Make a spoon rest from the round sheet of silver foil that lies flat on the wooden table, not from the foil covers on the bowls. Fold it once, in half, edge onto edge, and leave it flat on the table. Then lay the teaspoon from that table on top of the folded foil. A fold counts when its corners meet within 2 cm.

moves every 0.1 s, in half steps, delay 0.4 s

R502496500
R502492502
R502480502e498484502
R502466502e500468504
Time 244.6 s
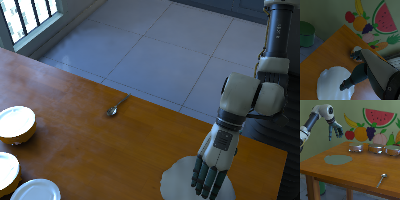C545 R548676356500600500457500410096t515488623i521606624m504606625r487607622l472604602e598670431

R502452500e500454506
R504448502e498450504
R504442500e498448502
R502448500e498450502
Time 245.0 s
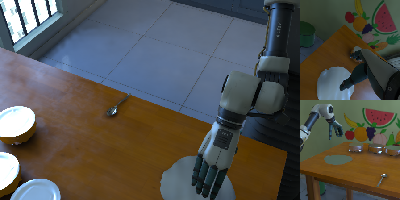C545 R548674356500600500457500410096t515488623i521606624m504606625r487607622l472604602e598669430

R502456500e498454506
R502458502e500456508
R502456500e500454506
R504458500e500456506
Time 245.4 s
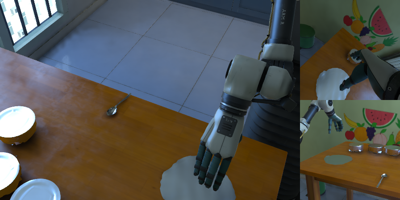C545 R548662356500600500457500410096t515488623i521606624m504606625r487607622l472604602e598659431

R504458500e500456506
R504454502e500454504
R502456502e500456504
R502456500e498456504
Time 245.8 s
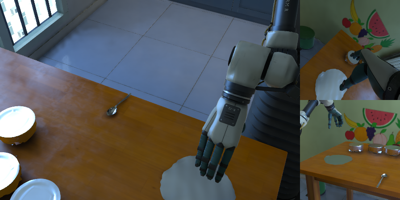C545 R548654356500600500457500410096t515488623i521606624m504606625r487607622l472604602e597649431

R502458500e500456504
R502460500e500458506
R504470502e502462508
R504484502e502478506
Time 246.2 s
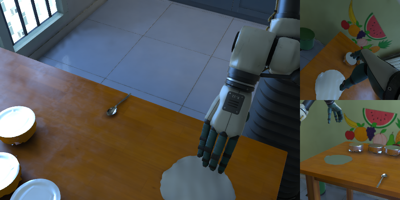C545 R548645356500600500457500410096t515488623i521606624m504606625r487607622l472604602e597639432

hold
hold
hold
hold
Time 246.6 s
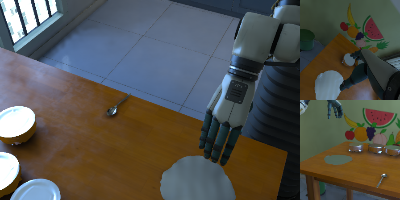C545 R548638356500600500457500410096t515488623i521606624m504606625r487607622l472604602e598630433

hold
Rm500499500
Ri498500500m500485500r500492501l500499501
Ri496500500m500453485r500462496l502480507
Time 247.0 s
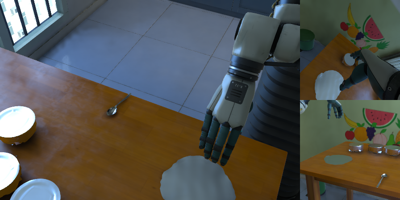C545 R548638356500600500457500410096t515488623i521606624m504606625r487607622l472604602e598629433

Ri495500500m501444465r502437471l505448499
Ri496500500m502456453r502445450l507437472
Rm502481463r502471450l505456452
Rr501494474l502485459
Rm501499493l500500480
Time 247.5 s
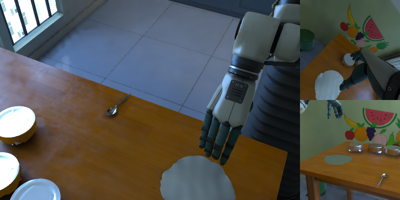C545 R548638356500600500457500410094t515488623i519606624m504588624r487595623l472600604e598629433

Rr501500498
R504518512500502498500t500511501i500484501r500501496l501500498
R508556532498506492500
R511586548498510488500t500513501i500490501r500500498
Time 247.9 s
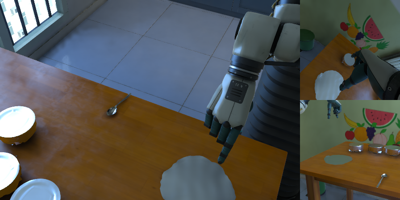C545 R548638356500600500456500410072t515488623i515605624m506544576r489540570l478538565e598629433

R513596554500510486500t500505500i500497500
R513596552500510486500t500505500
R513596550498510486500i500493500r500500499
R513598552498510486500t500501500i500499500r500500499
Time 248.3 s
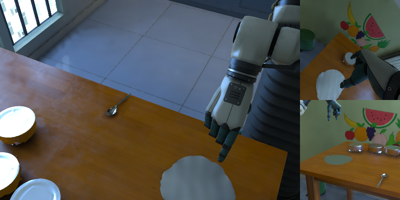C545 R549644359503600499455501411057t515496624i515592625m506544574r490541567l479539560e599632437

R513596550498510486500t500501500r499500500
R513598552498512486500t500501500r500500501
R511596552498512486500
R513596552500510486500
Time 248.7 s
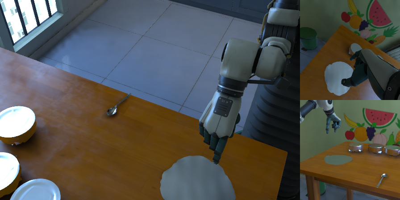C545 R551665370513599498449505414048t515503624i515589625m506544574r490540566l479539560e601642452

R513596550500510486500
R510574538498508490500
R504534520r500500499
hold
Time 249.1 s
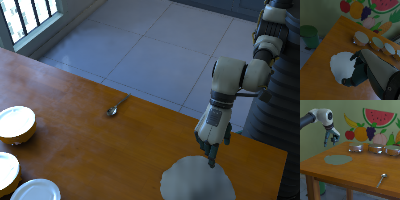C545 R554686380523597495443510419047t515504624i515589625m506544574r490540566l479539560e601648467

hold
hold
R502498500
R500502500
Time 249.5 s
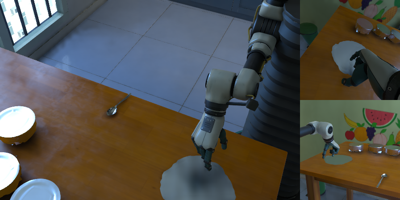C545 R555701388530595493439514422047t515504624i515589625m506544574r490540567l479539560e601649476

R494522498
R490540496
R492538498
R496524500
R500514500
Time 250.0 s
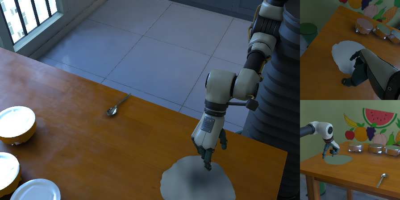C545 R555701388530595493439513422047t515504624i515589625m506544574r490540566l479539560e601649476

R502510500
hold
Ri499503500
hold
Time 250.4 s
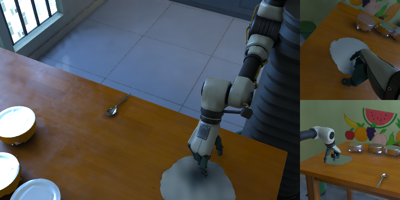C545 R553709388530595493439514422047t515504624i515589625m506544574r490540566l479539560e599649475

hold
R498504514504496500500i499503500
R490502530506490502500i499504500
R481502550506484504500
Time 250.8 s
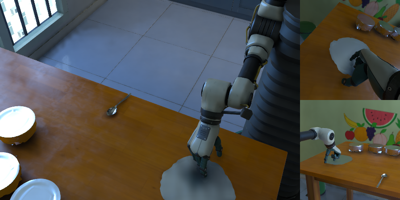C545 R553709387529595492439512421046t515504624i515587625m506544574r490540566l479539560e599649475

R475502564506480506500
R473502570506478508500
R473502570506476508500i499498500
R473502570504476508500i499497500
R473504572504476510500i499496500
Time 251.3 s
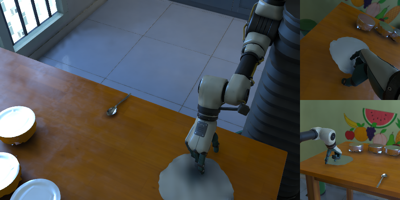C545 R551709392527596495444512418049t515504624i515592625m506544574r490540566l479539560e597649479

R473504570502476510500i499496500
R471504570500476510500
R471504570498478508500i500496500
R471504570498478508500i500497501
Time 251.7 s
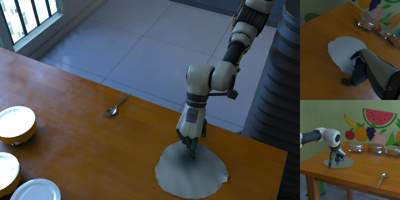C545 R544709407521598501458510410049t515504624i515592625m506544574r490540566l479539560e590648492

R471504570498478510500
R471504570496478510500i501497501
R471506570494478508500
R471506568494478508500
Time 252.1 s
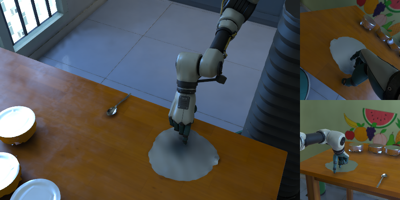C545 R537710421513599503473506404048t515504624i514590625m506544574r490540566l479539560e581644507

R471506570494478508500
R473506566492478506500
R482504542496486504500i500496500
hold
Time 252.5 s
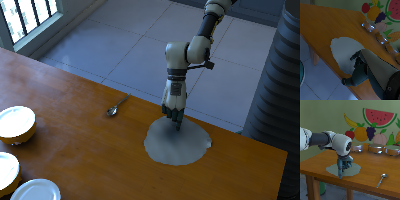C545 R530711435505600499488500401048t515504624i515590626m506544574r490540566l479539560e572635521

hold
hold
R502506514494498498500
R500510528484498496500
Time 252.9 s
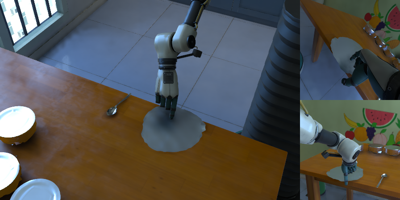C545 R524711447501600493502493400048t515504624i515590626m506544574r490540566l479539560e563624529

R498510534480500496500i500496500
R496512532482500496500
R498512528480500496500
R498510524480500496500
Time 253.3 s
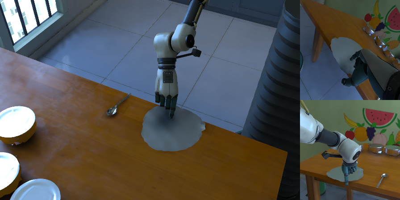C545 R524712448501600491503491400047t515504624i515590625m506544574r490540566l479539560e562623530

R498512522476500494500
R496514520470500494500i501494500
R498512516468500494500t500502500
R500508506470500496500t500507500i501491501m500500499r500500499l500500499
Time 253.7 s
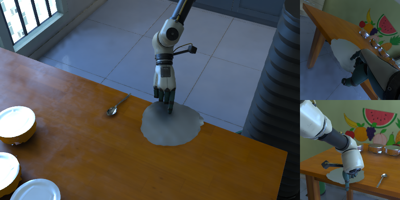C545 R524714454504597476502476403048t515504624i514591625m506544574r490540566l479539560e557618531

R502502496478500496500t500511500i500488501m500500497r500500497l500500497
R504498490t500513500i500487500l501500497
R504496490t500506500i500491500m500500497r500500497
R504496492500500500500t500505500i500492500m500500497r500500497l501501498
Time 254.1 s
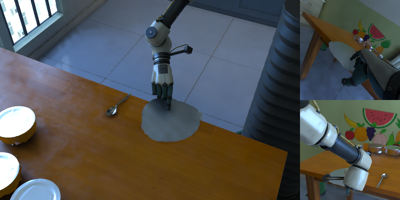C545 R523716457507590456501456410047t515504624i515590625m506544574r490540566l479539560e558622527

R504496494t500504500i501492500m500500497r500500497l500500498
R504496492t500505499i501492499m500500497l500500498
R504496492t500505499i501491499m500500497r500501498l500501498
R504496492t500505499i500491499m500500498
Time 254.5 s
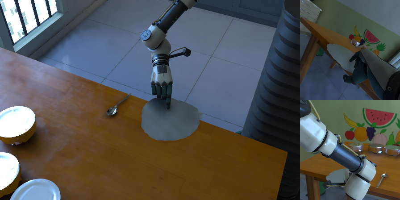C545 R523716456508585447500447415031t515517624i515581625m506544571r490540563l479539557e559625522

R502494494
R502494494t500503500i500493500r499501500
R504496492t500503500i501494499m500500501
R504496492t500504500i501494499
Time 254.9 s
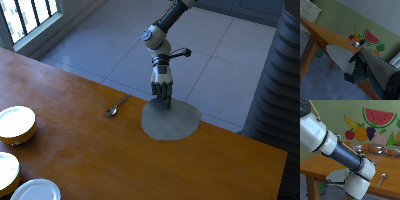C545 R523715455508584447500447415023t515521624i515576625m507544567r490540560l479539554e559625523

R504494492t500504500
R504492492502502498500i500496500
R502490492504504498500t500504500i500495500
R502486492510506498500t500505499i500494499m500500499r500501499
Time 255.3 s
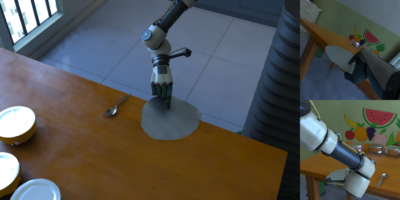C545 R523714453508584447500447415016t515525623i515569625m507544566r490541559l479541554e558625523

R502484490516506498500t501507499i501493499m500500498r500501498l500500499
R504482490520506500500t501507498i501493498m500500497l500501498
R502482488520506500500t501506499i501494499m500501498r500501498
R502484488520508500500t499498502i499503502m500500509r500498508l501498507
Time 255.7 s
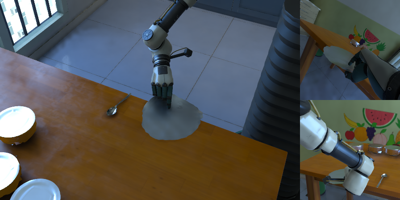C545 R523713452508585448498448415010t515529623i516565624m507544567r490541559l479541554e558624524

R502488490516506502500i499504503
R502492492510504502500t499498502i499502502
Rt500500501l500500502
R502496498500500500500t500505499i500496499
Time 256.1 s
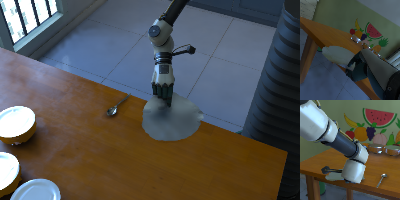C545 R523711451507591459493460409000t516537622i517557623m507544564r490542558l478541552e557618530

Rt499502500i500498500
Rt500504499i501497499
Rt501506498i501494498m500500498r500501498l500501498
Rt500502500i500498500m499500500r500501500l500500501
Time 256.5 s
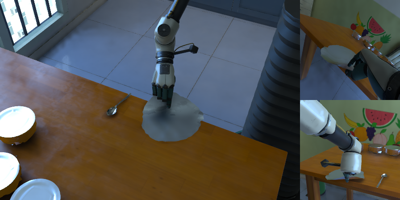C545 R523709450505594466491467406002t515534624i516560625m507544574r490540566l479539559e556615532

Rt500502501l500500501
Ri500500501r500499501
Rt500503501i500498501
Rt500505500i501497500
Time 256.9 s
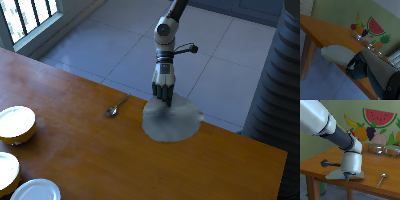C545 R523709450505594466491466406000t515538624i516556624m507544574r490540566l479539559e556615532

Rt500506500i501496500
Rt500506499i501494499
Rt500506499
Ri501492498
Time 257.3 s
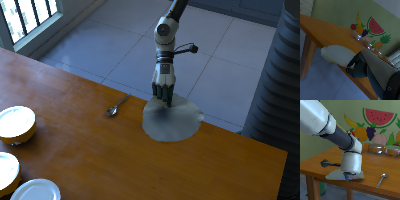C545 R523709450505594466491466406000t515540625i516555625m506544574r490540566l478539560e556615532

Rt500507498l500500499
Rt500511497i501489497m501500497r500500497l501500497
hold
Rr500500497
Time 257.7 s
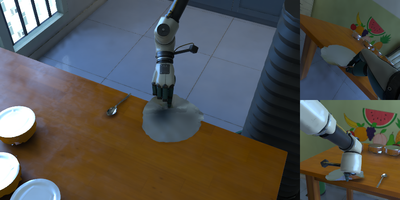C545 R523709450505594466491466406000t515541626i517555627m506544574r490540566l478539560e556615532

Rm500500497r500500497l500500497
Rm500500497
Rm500500497r500501498
Rm500500497r500501498l500501498
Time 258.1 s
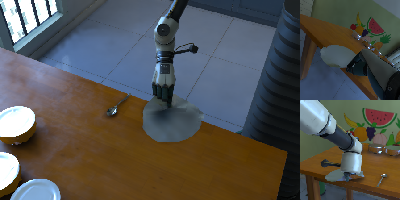C545 R523709450505594466491466406000t515542626i516554626m506544572r490540564l479539558e556615532

R502496496
R502494496r500501499
hold
Rr500501499
hold
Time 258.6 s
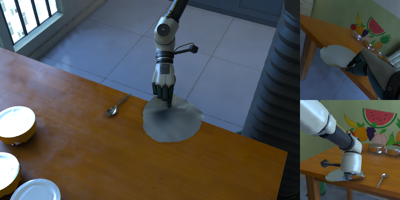C545 R523709450505594466491466406000t515542626i516555626m507544568r490540560l479539555e556615532

hold
R496480484510496500500
R488462472518492500500
R484448462520490502500
R482446458522490502500
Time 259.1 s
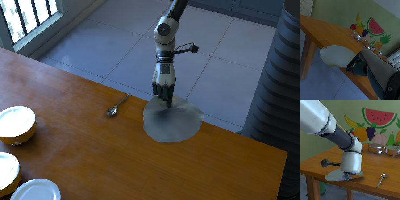C545 R523709450505594466491466406000t515542626i516555626m507544566r490541559l478540553e556615532

R479440454526488504500
R477436452530488504500
R473432448532488504500
R471436450528484504500
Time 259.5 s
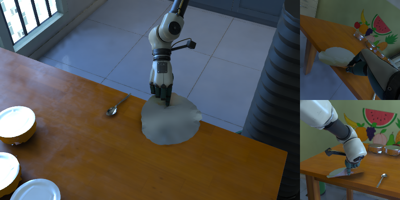C545 R521702445507597477497477403000t515542626i516555626m507544566r490542559l478540553e553612532

R475442454522478504500
R480454460514472504500
R480460464508466502500
R482466468504464502500
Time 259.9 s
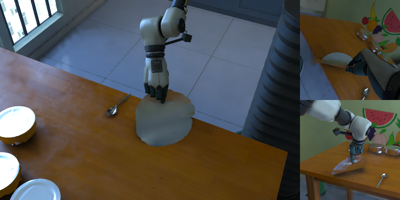C545 R515689436506600499506498400000t515542626i516555626m507544566r490542559l478540553e549613526

R482466466504464502500
R482468468504464504500
R480466466504464504500
R480466466504464504500
